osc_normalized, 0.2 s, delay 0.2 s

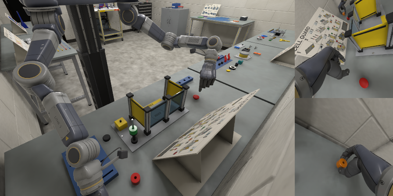R 763 -340 36, 26 -7 -96, 93 -24 27, 29, tips 15 23 124, 24 67 126, 6 68 125, -10 40 64, -21 39 57. L 576 333 134, 0 0 -100, -50 86 0, 17, tips 15 -25 124, 15 -69 125, 6 -44 74, -10 -40 66, -21 -39 60. Base. Camera 875 -306 568, -60 50 -63, 64 77 0

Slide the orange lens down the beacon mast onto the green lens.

[-0.148, 0.152, 0.227, 0.000, 0.000, 0.000, 0.70, 0.000, 0.000, 0.000, 0.000, 0.000, 0.000, 0.000, 0.000, 0.000, 0.000, 0.000, -0.010, 0.000, 0.000, 0.000, 0.000, 0.000, 0.000, 0.000, 0.000, 0.000, 0.66, 0.000, 0.000, 0.000, 0.000, 0.000, 0.000, 0.000, 0.000, 0.000, 0.000, 0.000, 0.000, 0.000, 0.000, 0.000, 0.000, 0.000, 0.000]
